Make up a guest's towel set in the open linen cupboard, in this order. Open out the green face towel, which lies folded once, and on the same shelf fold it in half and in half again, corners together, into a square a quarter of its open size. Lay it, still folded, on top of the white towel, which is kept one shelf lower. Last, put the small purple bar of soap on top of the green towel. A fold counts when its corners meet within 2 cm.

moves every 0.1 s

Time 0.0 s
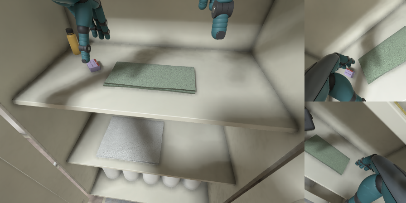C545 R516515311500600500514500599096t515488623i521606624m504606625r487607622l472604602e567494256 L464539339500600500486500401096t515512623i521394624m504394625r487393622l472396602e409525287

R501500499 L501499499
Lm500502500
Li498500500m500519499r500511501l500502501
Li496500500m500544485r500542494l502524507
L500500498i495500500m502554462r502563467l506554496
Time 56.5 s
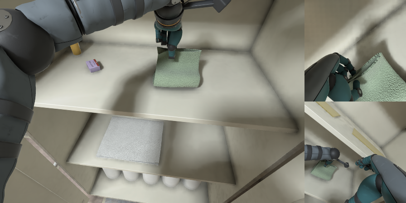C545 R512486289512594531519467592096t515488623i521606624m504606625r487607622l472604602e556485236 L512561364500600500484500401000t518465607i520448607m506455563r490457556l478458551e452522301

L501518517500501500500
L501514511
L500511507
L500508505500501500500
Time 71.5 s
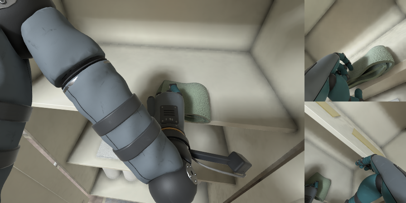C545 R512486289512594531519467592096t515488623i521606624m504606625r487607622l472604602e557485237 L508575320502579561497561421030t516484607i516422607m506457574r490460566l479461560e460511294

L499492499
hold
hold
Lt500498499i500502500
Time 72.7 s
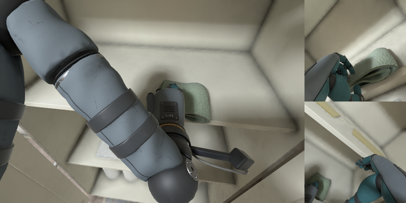C545 R512486289512594531519467592096t515488623i521606624m504606625r487607622l472604602e557485237 L508573320502579561497561421015t517476606i517435608m506457575r490460566l479461560e459510293

Lt500496500i500505500
Lt501496500i501505500
Lt501496500i501505500
Lt500496500i500505500
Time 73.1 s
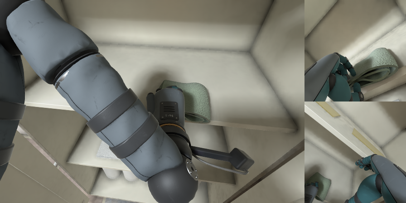C545 R512486289512594531519467592096t515488623i521606624m504606625r487607622l472604602e557485237 L508573320502579561497561421008t518471606i518440608m506457575r490460566l479461560e459510293

Lt500496500i500505500
Lt500496500i501505500
Lt500496500i501506500
Lt500495500i501506499
L500500499t500498499i500504498m500500499
Lt500494497i501508495m500500498r500500499l500499498
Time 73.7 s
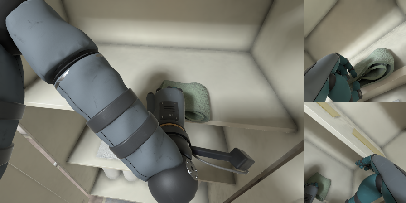C545 R512486289512594531519467592096t515488623i521606624m504606625r487607622l472604602e557485237 L508573320502579561497561421003t517468607i518443610m506457575r490460566l479461560e459510293

Lt501490495i502511493m500500497r500500497l501500497
L500500499500499500500t501489495i502512493m500500497l501500497
L500492498498499500500m500500497r500500497l501500497
L500484497495500500500m500500497r500500497
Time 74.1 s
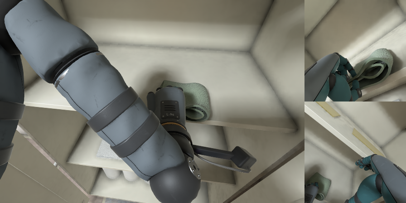C545 R512486289512594531519467592096t515488623i521606624m504606625r487607622l472604602e557485237 L508572320502580560498560420000t517465606i518445609m507456571r490460563l479461556e458509293

L500478496493500500500m500500497r500500497l500500498
L500474496492500500500i502512493m500500497r500500497l500500498
L500474497492500500500m500500497l500500498e478489490
L500477497493500500500t501491496i501512492m500500497r500499497l500499498e482491490
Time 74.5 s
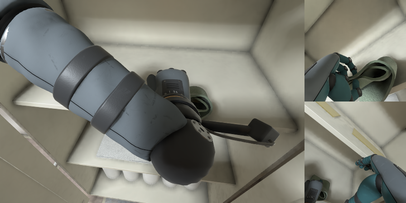C545 R512486289512594531519467592096t515488623i521606624m504606625r487607622l472604602e557485237 L508562318501586551498551414000t518464605i523446610m507456567r490460559l479461553e449504289

L500486498496501500500m500500497e489495495
L500495499l500499499e496499499
L500499499500500500500m500499498r500499499l500499499
hold
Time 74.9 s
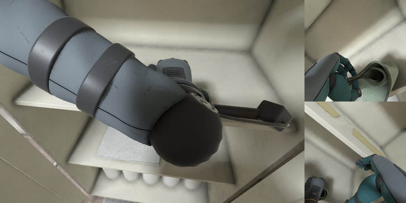C545 R512486289512594531519467592096t515488623i521606624m504606625r487607622l472604602e557485237 L508558318501588547497547412000t517464606i519446610m507456563r490459557l478459552e446503288

Lm500499499r500499499l500499499
Lr499499499
Lr499498499
L499501497501500500500
L499508491504500500500
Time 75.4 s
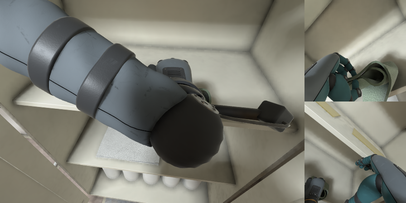C545 R512486289512594531519467592096t515488623i521606624m504606625r487607622l472604602e557485237 L508558317501588548497548412000t517464606i519446610m507455563r490457556l478458551e446503288

L500516486508500500500
L500522484509500500500
L500523485508500500500
L499520489506500500500
